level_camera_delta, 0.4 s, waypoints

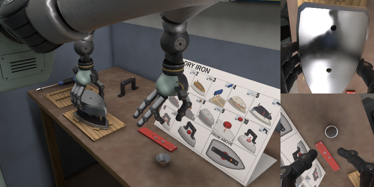R 89 373 614, 0 100 0, -97 0 -26, 36, tips 0 -28 145, 23 102 130, 0 26 146, -23 102 129. L -217 454 886, -1 100 0, 75 1 66, 95, tips 0 60 145, 23 -54 147, 0 -53 147, -23 -49 147. Base. Camera 550, 0 43 90, 100 1 0

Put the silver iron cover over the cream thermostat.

R500500500500500500501t500499500i500501500m500500500r500501499 L499527498499499499485t500475500i500516500m500515500r500512500 B500500500
